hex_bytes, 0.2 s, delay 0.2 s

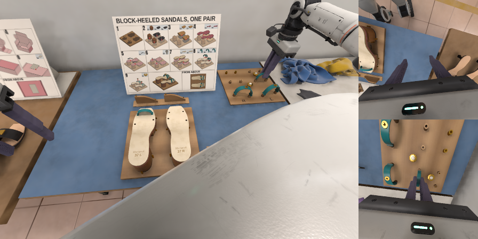R 411 419 562, 0 100 0, -8 0 100, 11. L -374 313 152, 0 100 0, -89 0 -46, 76. Head -31 55. Camera 471, 0 82 58, 100 0 0

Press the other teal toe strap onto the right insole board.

7FF8017D8800800800FF3800800800800800800677800800
